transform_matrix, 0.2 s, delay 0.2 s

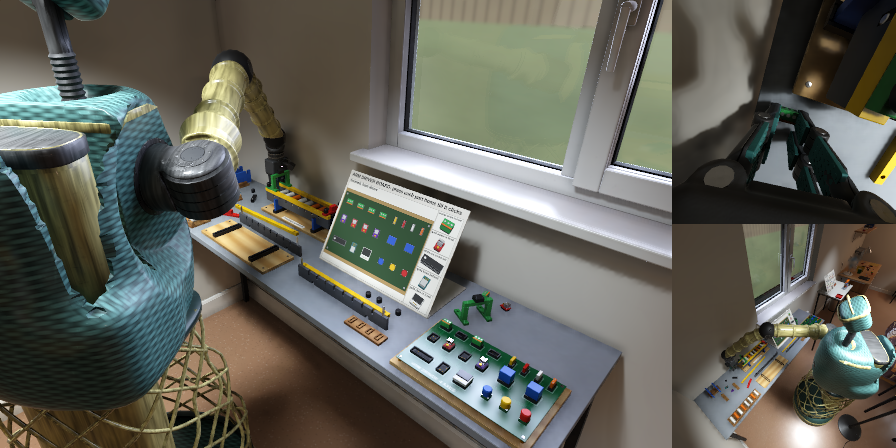R 932 -90 758, 0 0 -100, -83 56 0, 21. Base. Camera -705 -638 1515, 87 16 -47, 18 -98 -1
matrix: -0.563 -0.826 -0.004 0.932 -0.826 0.563 0.002 -0.090 0.001 0.004 -1.000 0.758; gripper: 0.021
base: 0.000 0.000 0.000

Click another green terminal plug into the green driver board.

matrix: -0.563 -0.826 -0.004 0.932 -0.826 0.563 0.002 -0.089 0.001 0.004 -1.000 0.782; gripper: 0.000
